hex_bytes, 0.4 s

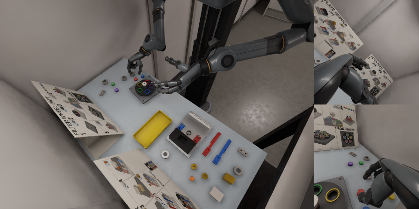R -188 692 677, -10 93 -35, -99 -5 14, 21, tips 17 20 123, 26 72 125, 6 44 75, -13 40 67. L -5 412 393, -91 9 40, 36 -29 89, 96, tips 17 13 122, 29 -106 123, 6 -107 125, -18 -107 121. Camera 1643, -6 85 52, 100 6 0

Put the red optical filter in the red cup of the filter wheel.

70B83E99F8E775F8B2C5E8008008008008008008008008008008008008008007FE801800800000800800800800800800800800800800800800
